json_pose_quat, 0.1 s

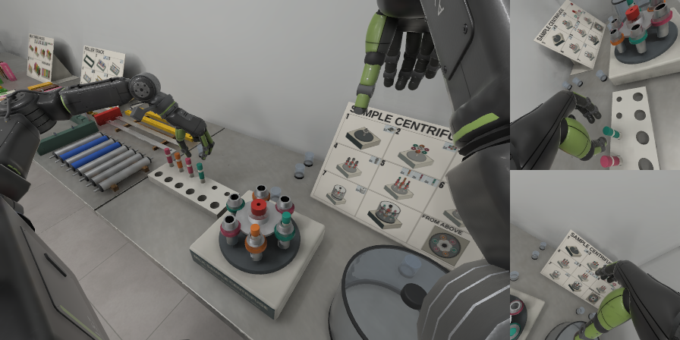R 521 -210 422, 0 0 -100, 100 0 0, 96, tips 15 -12 123, 21 106 124, 4 106 125, -13 107 122, -28 104 102. L 483 234 138, 0 0 -100, -60 80 0, 31, tips 15 -24 124, 24 -70 126, 7 -70 125, -10 -40 66, -21 -39 59. Base. Camera 164 -307 550, 57 54 -62, 67 -74 -3
{"right": {"position": [0.521, -0.210, 0.422], "rotation": [0.000, -0.707, -0.707, 0.001], "gripper": 0.096, "thumb": [0.015, -0.012, 0.123], "index": [0.021, 0.106, 0.124], "middle": [0.004, 0.106, 0.125], "ring": [-0.013, 0.107, 0.122], "little": [-0.028, 0.104, 0.102]}, "left": {"position": [0.483, 0.234, 0.138], "rotation": [0.002, 0.317, -0.948, -0.001], "gripper": 0.031, "thumb": [0.015, -0.024, 0.124], "index": [0.024, -0.070, 0.126], "middle": [0.007, -0.070, 0.125], "ring": [-0.010, -0.040, 0.066], "little": [-0.021, -0.039, 0.059]}, "base": [0.000, 0.000, 0.000]}

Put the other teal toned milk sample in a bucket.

{"right": {"position": [0.520, -0.210, 0.422]}, "left": {"position": [0.483, 0.232, 0.119], "rotation": [0.001, 0.318, -0.948, -0.001], "gripper": 0.032}}
